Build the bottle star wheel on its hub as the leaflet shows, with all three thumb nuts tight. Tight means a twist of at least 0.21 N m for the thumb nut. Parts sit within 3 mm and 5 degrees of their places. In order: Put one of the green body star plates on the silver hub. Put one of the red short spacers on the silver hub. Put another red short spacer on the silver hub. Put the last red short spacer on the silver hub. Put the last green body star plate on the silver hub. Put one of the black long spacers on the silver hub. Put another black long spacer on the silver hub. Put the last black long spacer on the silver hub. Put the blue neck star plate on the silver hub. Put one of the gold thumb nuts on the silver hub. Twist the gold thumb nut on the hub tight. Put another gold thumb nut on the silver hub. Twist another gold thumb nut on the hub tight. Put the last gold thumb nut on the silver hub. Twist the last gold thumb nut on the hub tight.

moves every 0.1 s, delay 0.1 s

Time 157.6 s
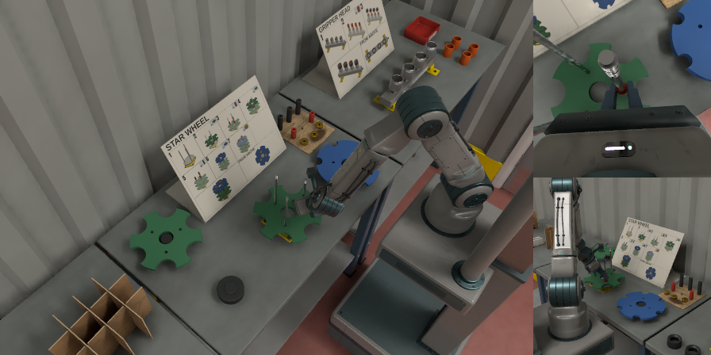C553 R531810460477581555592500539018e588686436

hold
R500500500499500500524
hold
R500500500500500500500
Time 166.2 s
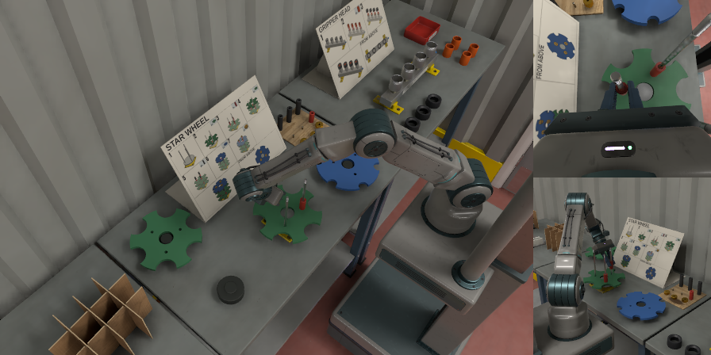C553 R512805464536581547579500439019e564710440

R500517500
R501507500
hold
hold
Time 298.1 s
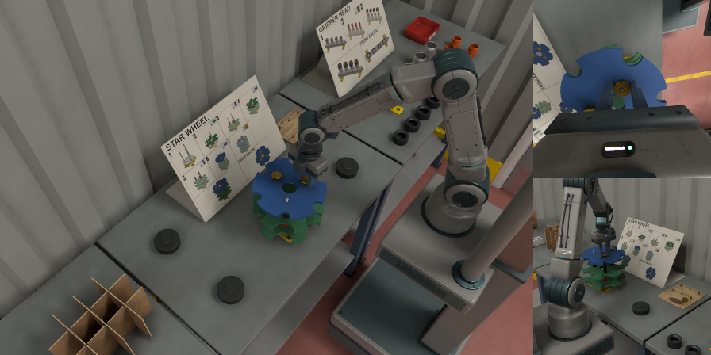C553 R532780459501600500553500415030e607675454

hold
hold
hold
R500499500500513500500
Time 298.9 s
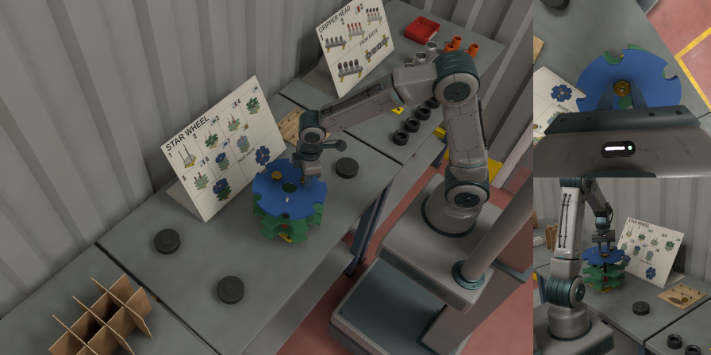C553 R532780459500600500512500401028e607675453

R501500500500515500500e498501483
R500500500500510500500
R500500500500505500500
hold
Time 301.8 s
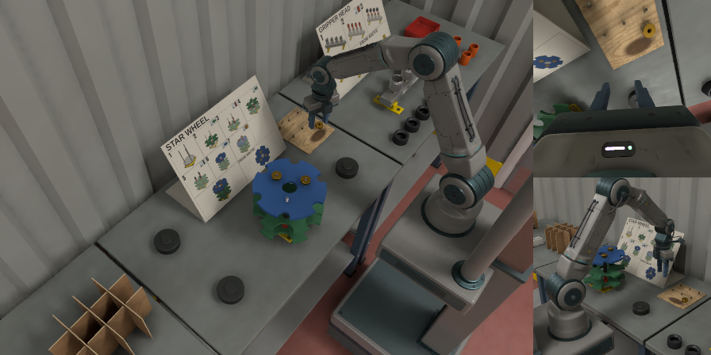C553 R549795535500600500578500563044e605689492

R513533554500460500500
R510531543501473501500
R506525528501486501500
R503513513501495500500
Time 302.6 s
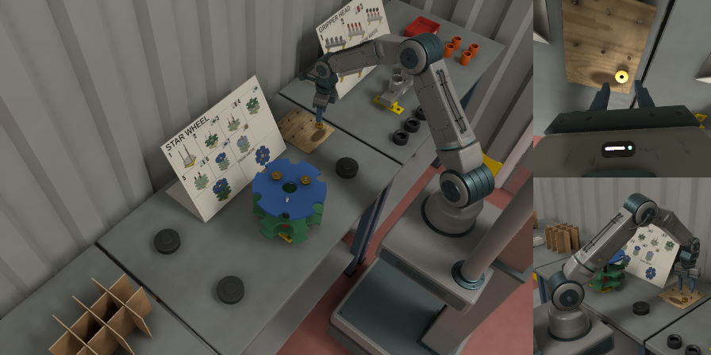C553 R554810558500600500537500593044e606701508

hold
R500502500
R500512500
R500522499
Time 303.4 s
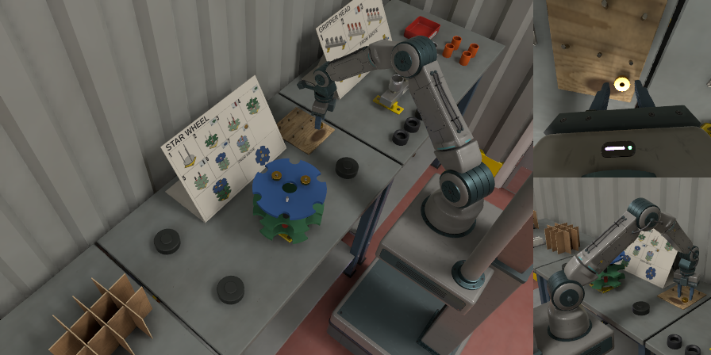C553 R554822558500600500537501593044e603707511

R500510500
R500503500
hold
hold
R500500500500500500460
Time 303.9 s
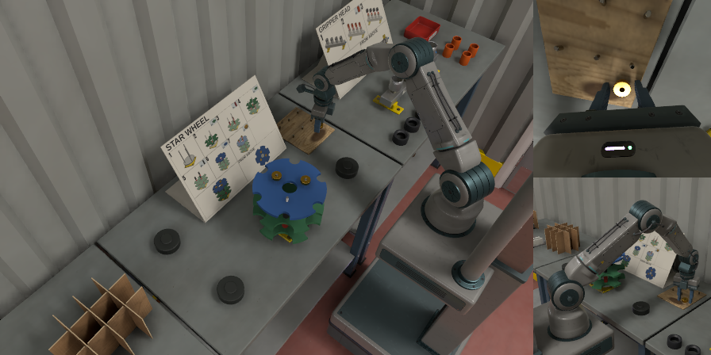C553 R554824557500600500537500593044e602708512

R500500500500500500460
R500500500500500500460
R500500500500500500490
R500500500500500500490
R500500500500500500490
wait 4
R500486500
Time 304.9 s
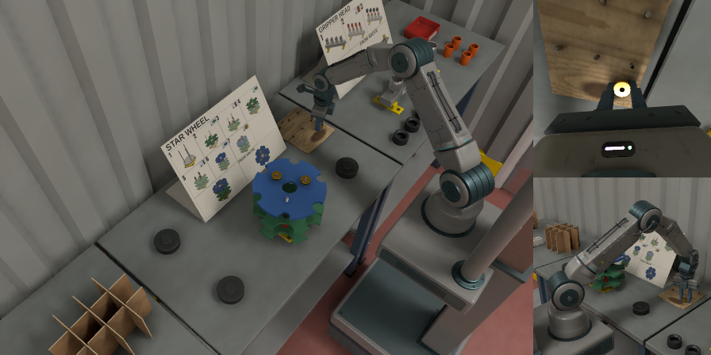C553 R554824558500600500537500593027e602708512

R500471498500499500500
R498457492500493501500
R495452482500485500500
R489452468500473500500
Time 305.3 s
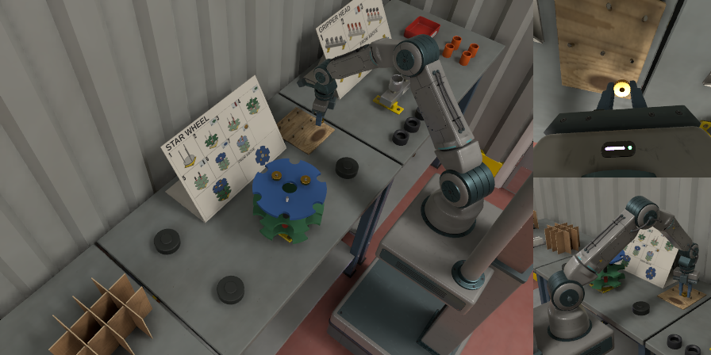C553 R553812555499600500531501595027e607699506

R485455455500463500500
R483461447500455500500
R483465444500450499500
R482471445499448500500
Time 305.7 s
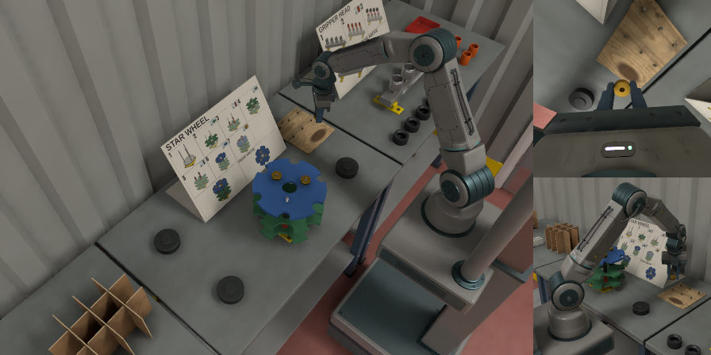C553 R547794536499600500476500597027e612688495

R482475446499447500500
R483478448499447500500e507490489
R483480448500447500500e505492491
R483482449500448500500
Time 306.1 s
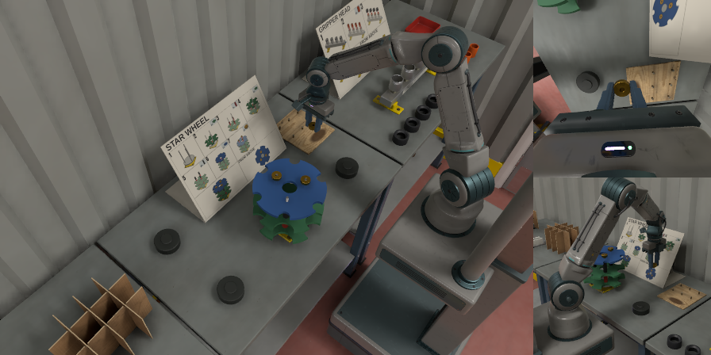C553 R540783514499600499415500553027e614683489

R483483448500448500500
R483484447500448500500
R483485446499447500500
R482486445499447500500
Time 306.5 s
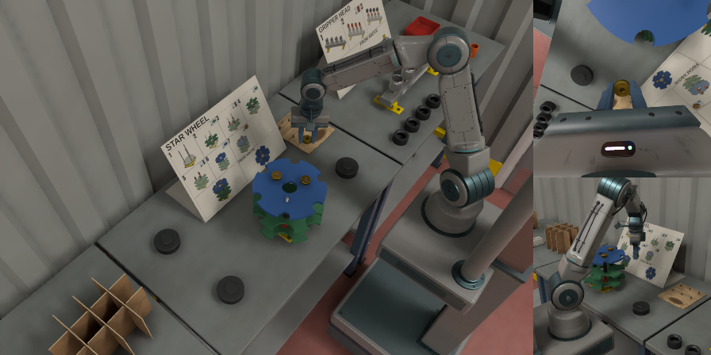C553 R533776492500600500402500481027e613682486

R481486442500448500500
R480487438500449500500
R479489436500451500500
R479494436499457500500
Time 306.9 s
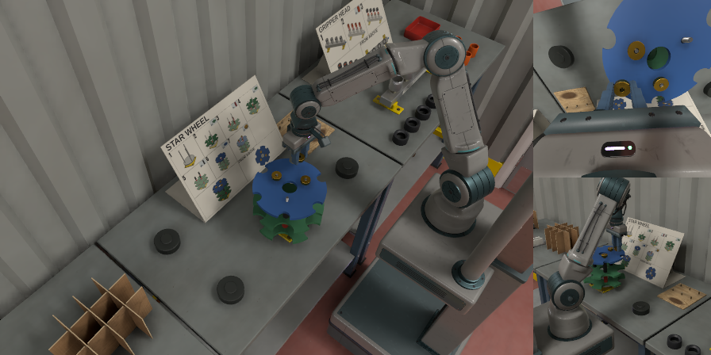C553 R526771467500600500441500419027e605685485

R480499439499465500500
R485506452500477500500
R491511469500489500500
R496508486
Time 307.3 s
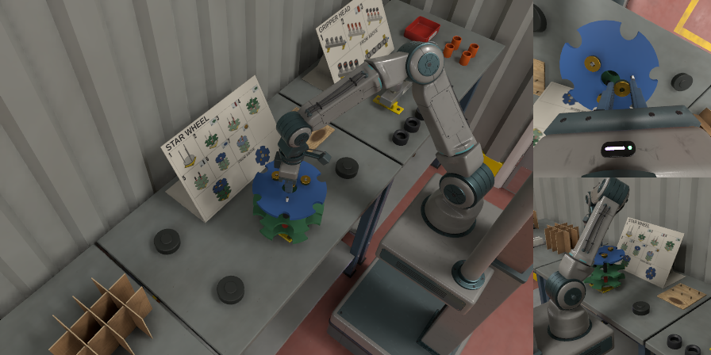C553 R519771445501600500482500402027e594690482

hold
R500500500500500501500
hold
hold
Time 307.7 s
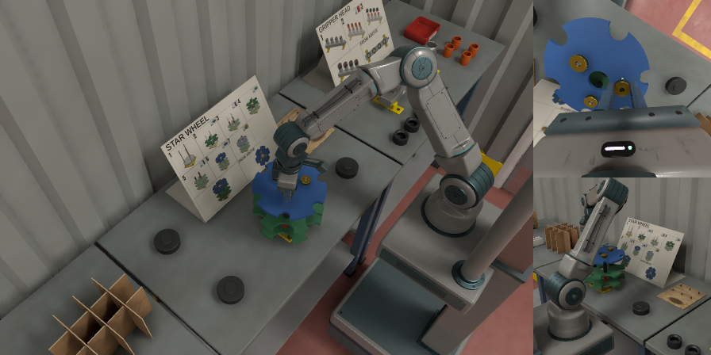C553 R518773443500600500483500401027e593690481

hold
hold
R500501501
R499503501499500499500
R500505501
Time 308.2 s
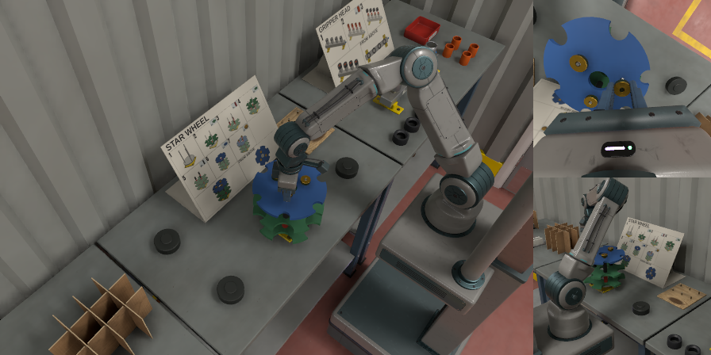C553 R518774443501600500483500402027e593691482

R500506500
R501506500
R500507500
R500508500
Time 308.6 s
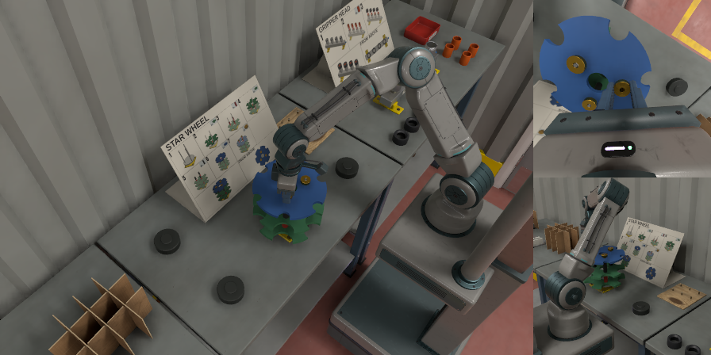C553 R518776443501600499483499402027e592692482

R500508500500504500500
R500505500501523500500
R500502500501544501500
R500500500501556501500
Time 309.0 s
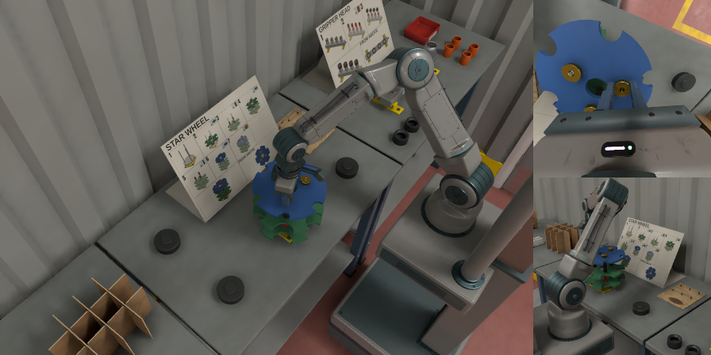C553 R518779443501600499453499412027e592690479

R500500501501558500500
R500500501500558500500e504491483
R500500501500558500500
R500500501501558500500
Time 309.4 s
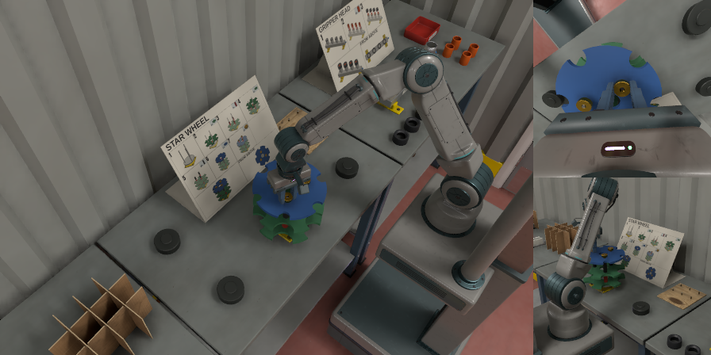C553 R518779442500600499403499475027e594686472

R500500501501558500500
R500500501500558500500
R501500501500559500500
R501500500500559500500
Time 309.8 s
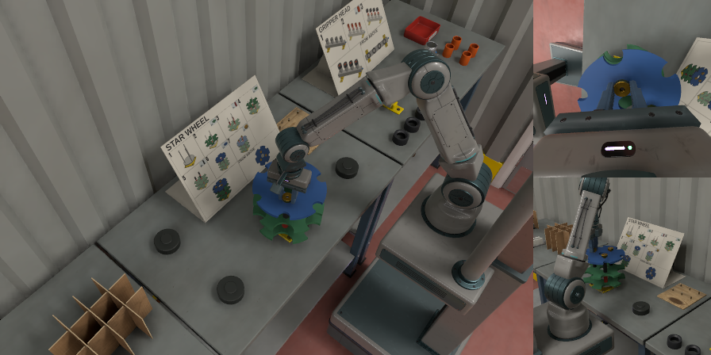C553 R518779442499600499417500555027e595682464

R501500500500558500500
R501500500500558500500
R501500500500558500500
R501500501500558500500
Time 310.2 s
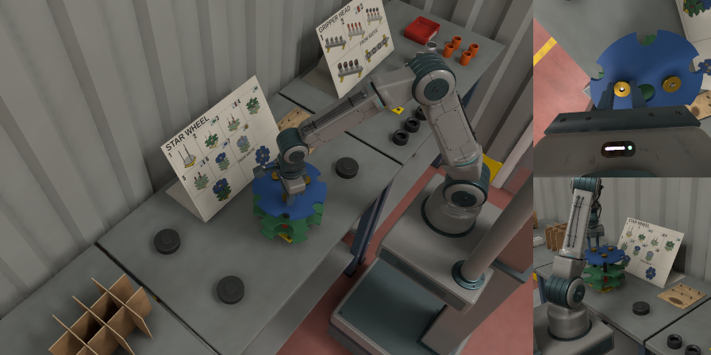C553 R518779442499600500485500599027e596681457

R501500500500558500500
R501500500500558500500
R501499500500558500500
R501499500500558500500
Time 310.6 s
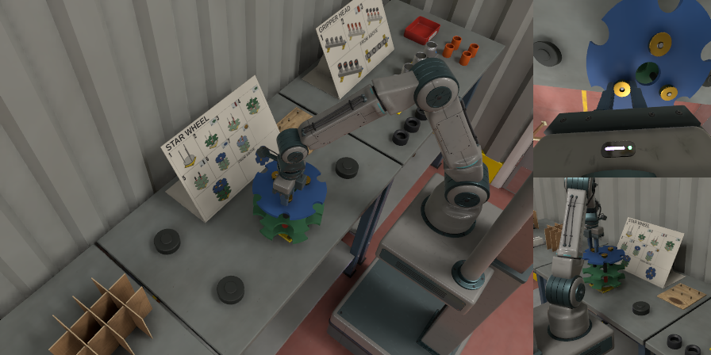C553 R518779442499600501563500577027e596680452

R500499500500558500500
R500499500500558500500
R500499500500558501500
R500499500500558501500
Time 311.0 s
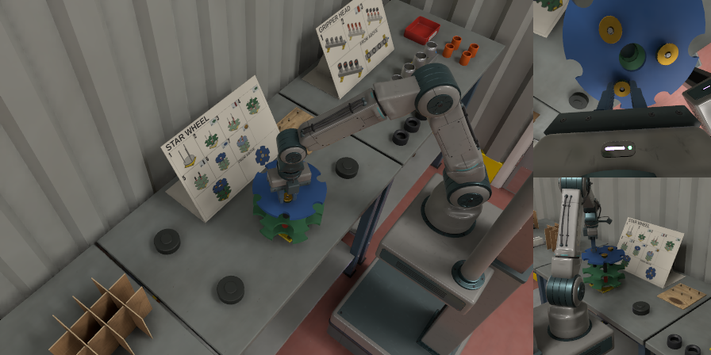C553 R518779442500600501600500505027e596680447

R500499500500558500500
R500499500500558500500
R500499500500558501500
R500499500500558501500e500500494
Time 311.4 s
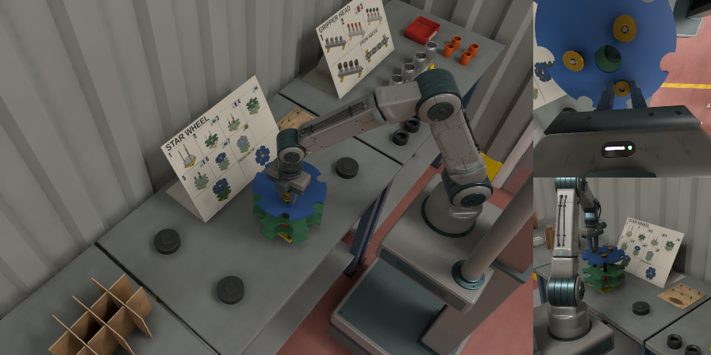C553 R518779442501600500571500430027e596680442

R500499500500554500500
R500499500500535500500
R500499500500514501500
hold
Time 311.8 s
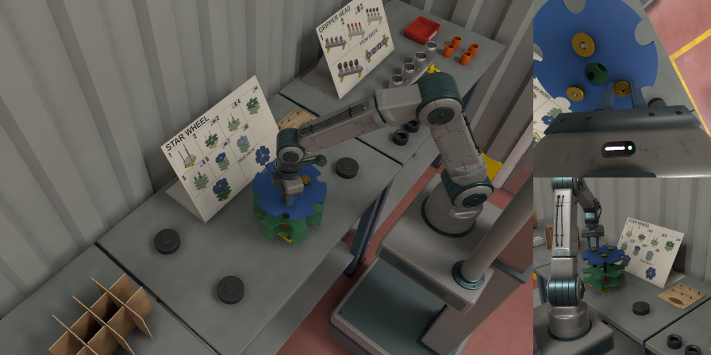C553 R518779442501600500527500404027e596680441

hold
R500499500500477500510
R500499500500454500500
R500499501500442500500
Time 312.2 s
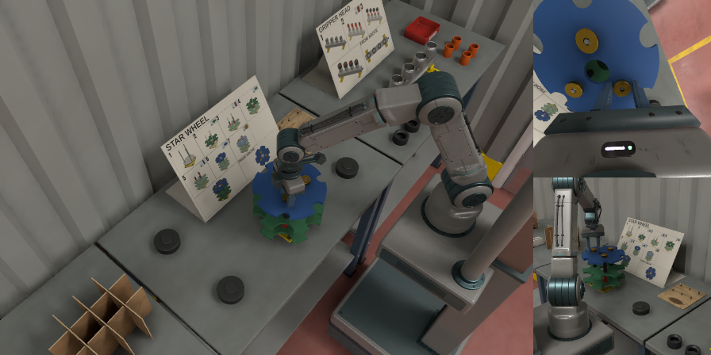C553 R518779442501600500555500416037e596680442

R501500501500442500500
R500500500500442500500
R500500500500442500500
R500500500500441500500
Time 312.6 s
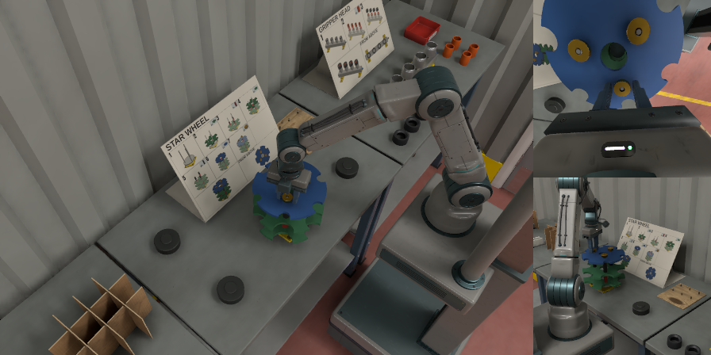C553 R518779442500600501599500485037e596680447

R501500501500441500500
R500500500500442500500
R500500500500442500500
R500500500500442500500
